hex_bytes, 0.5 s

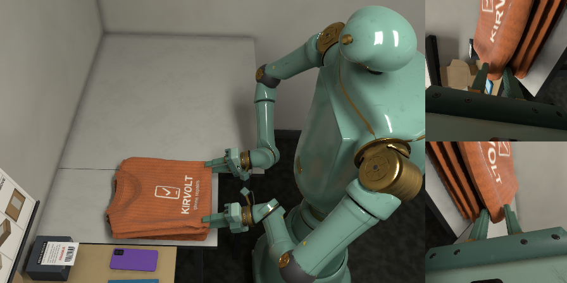R 14 1166 886, -94 35 2, -35 -94 0, 29. L 9 1168 661, -93 36 3, 36 93 -1, 29. Base. Camera 1255, 1 76 65, 100 -2 0

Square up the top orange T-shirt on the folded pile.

8007BE5D887F807803C2E8168315D977E80D7FCC38800800800
